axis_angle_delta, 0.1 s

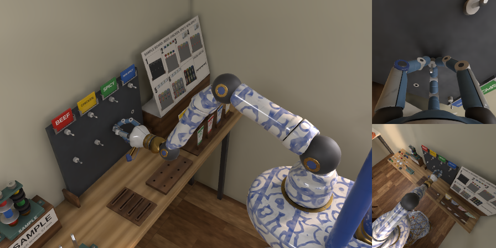R 790 46 188, 100 -6 -4, 4 0 100, 12, tips 0 -17 146, 10 5 144, -11 6 144. Base. Camera 38 791 1088, 39 -65 -65, -86 -51 0

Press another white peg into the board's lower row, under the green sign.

position: 0.6 0.0 0.0; gripper: 0.0; thumb: 0.0 1.2 -0.6; index: -1.0 -0.6 -0.6; middle: 1.2 -1.0 -0.8
base: 0.0 0.0 0.0
